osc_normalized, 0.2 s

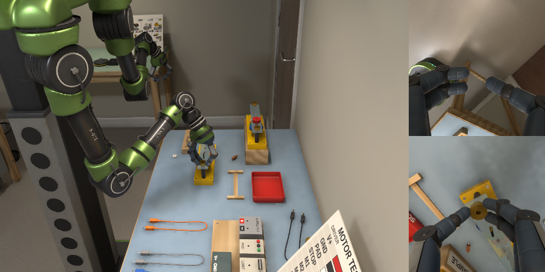R 376 66 101, -2 2 -100, -93 38 2, 17, tips 0 -17 145, 12 17 146, -12 18 146. L 100 759 142, 0 0 -100, 85 53 0, 22, tips 0 20 130, 12 -19 130, -12 -19 131. Base. Camera 500 -1005 851, -9 85 -51, 100 7 -5

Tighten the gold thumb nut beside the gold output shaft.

[-0.006, -0.003, -0.003, 0.000, 0.000, 0.000, 0.84, 0.000, -0.020, 0.008, 0.000, 0.015, 0.008, 0.000, 0.010, 0.001, 0.000, 0.000, 0.000, 0.000, 0.000, 0.000, 0.65, 0.000, 0.000, 0.000, 0.000, 0.000, 0.000, 0.000, 0.000, 0.000, 0.000, 0.000, 0.000]
